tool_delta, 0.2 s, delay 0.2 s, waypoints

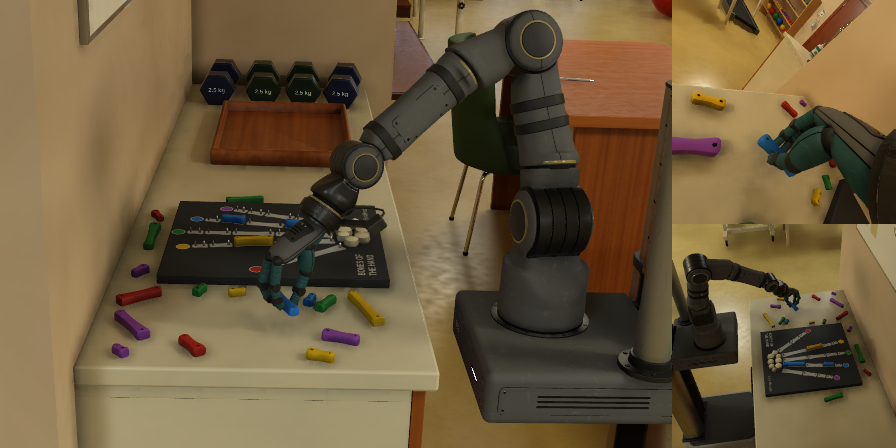R -48 617 1323, -6 100 -4, -84 -7 -53, 10, tips 13 26 105, 17 50 105, 3 49 105. Base. Camera 658, 1 35 94, 100 -4 0

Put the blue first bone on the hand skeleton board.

R470487491500498523490t500510497i500494498m500497499 B500500500
